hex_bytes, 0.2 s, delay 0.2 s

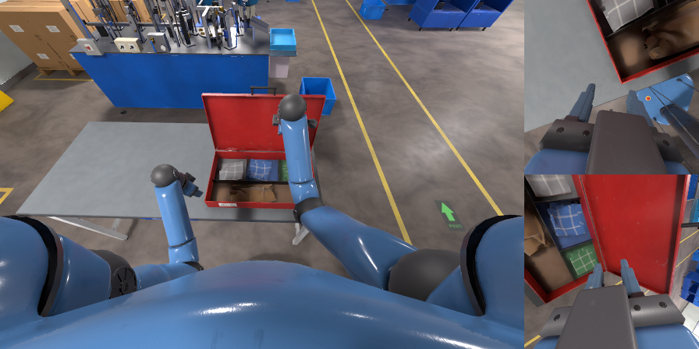R 83 501 540, 0 83 56, 4 -56 83, 33. L -299 684 350, 3 96 28, 81 14 -58, 59. Base. Head 0 58. Camera 1671, 0 85 53, 100 0 0

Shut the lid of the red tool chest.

8DB9767D373E7E97EEB2A7047CB7958508516E2606800800800800800
